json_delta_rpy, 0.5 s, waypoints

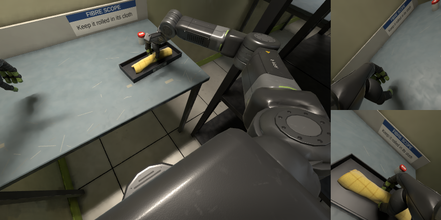R 617 -322 856, 0 1 -100, 99 14 0, 29, tips 15 19 125, 25 63 126, 6 63 126, -10 42 56, -22 41 51. L 639 227 932, 0 0 -100, -95 30 0, 26, tips 15 -26 124, 21 -67 125, 4 -67 125, -12 -67 122, -27 -69 109. Base. Camera 91 -39 1322, 40 -30 -87, -54 -84 4

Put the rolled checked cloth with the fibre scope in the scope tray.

{"right": {"position": {"x": -9.3, "y": -1.6, "z": -7.7}, "rotation": {"roll": -0.3, "pitch": 0.0, "yaw": 0.0}, "grip": 0.15, "thumb": {"thumb_x": 1.0, "thumb_y": 16.4, "thumb_z": -3.0}, "index": {"index_x": -1.2, "index_y": -6.7, "index_z": -1.8}, "middle": {"middle_x": -0.4, "middle_y": -8.0, "middle_z": -3.2}, "ring": {"ring_x": -0.1, "ring_y": 0.1, "ring_z": -0.2}, "little": {"little_x": 0.3, "little_y": -0.7, "little_z": 0.6}}, "left": {"position": {"x": -0.3, "y": 0.4, "z": 0.2}, "rotation": {"roll": -0.1, "pitch": 0.0, "yaw": 0.0}, "grip": 0.26, "thumb": {"thumb_x": -0.1, "thumb_y": -0.1, "thumb_z": 0.0}, "index": {"index_x": 0.5, "index_y": 0.2, "index_z": 0.3}, "middle": {"middle_x": 0.0, "middle_y": 0.1, "middle_z": 0.0}, "ring": {"ring_x": 0.0, "ring_y": -0.1, "ring_z": 0.0}, "little": {"little_x": -0.4, "little_y": -0.7, "little_z": -0.5}}, "base": {"forward": -0.3, "left": 0.0, "turn_left": 0.0}}
